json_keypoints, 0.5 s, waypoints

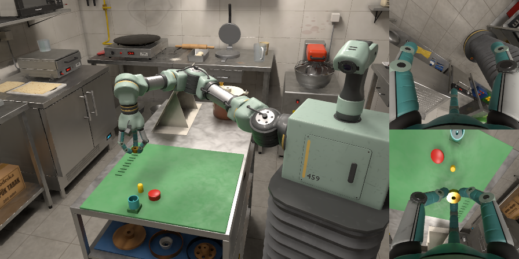R 214 -651 191, 0 -1 -100, 16 -99 1, 23, tips 0 -20 146, 16 10 146, -17 9 147. L 490 235 303, 0 0 -100, 0 -100 0, 142, tips 0 82 147, 71 -41 147, -71 -41 147. Base. Camera 888 115 779, -72 -52 -46, -58 82 -3
{"right": {"points": [214.2, -649.7, 310.9, 210.8, -629.5, 190.8, 217.6, -671.8, 191.1], "thumb": [0.0, -20.2, 146.3], "index": [16.2, 9.6, 146.1], "middle": [-17.0, 9.4, 146.7]}, "left": {"points": [490.0, 235.5, 423.1, 489.9, 154.4, 303.1, 490.0, 316.5, 303.0], "thumb": [0.0, 82.0, 146.6], "index": [71.1, -41.1, 146.5], "middle": [-71.1, -41.1, 146.5]}, "base": [0.0, 0.0, 0.000]}

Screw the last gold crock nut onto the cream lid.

{"right": {"points": [159.5, -592.1, 323.2, 153.0, -580.6, 203.1, 167.1, -605.0, 203.3], "thumb": [0.0, -7.4, 140.7], "index": [0.7, 0.8, 137.6], "middle": [-1.3, -1.2, 138.4]}, "left": {"points": [489.7, 235.6, 423.0, 489.9, 154.5, 303.1, 490.0, 316.6, 303.0]}}
